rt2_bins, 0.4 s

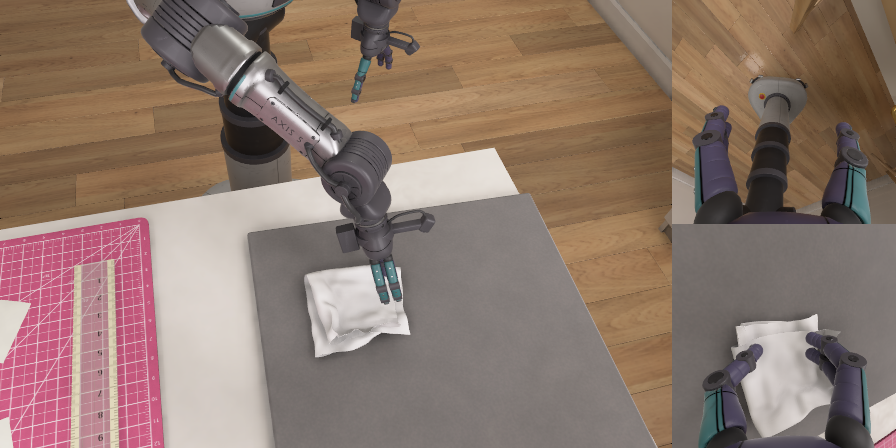R 476 -338 900, 38 -9 -92, 54 -79 30, 35, tips 0 -23 96, 8 23 97, -8 23 97. L 275 -24 902, 0 0 -100, 0 -100 0, 83, tips 0 50 96, 8 -49 97, -8 -49 97. Camera 583 -679 1510, -28 51 -82, 85 52 3

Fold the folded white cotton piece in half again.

0 130 122 130 163 115 112 190 128 135 128 128 122 128 128 122 128 128 128 128 128 128 128 0 128 128 128 128 128 128 128 128 128
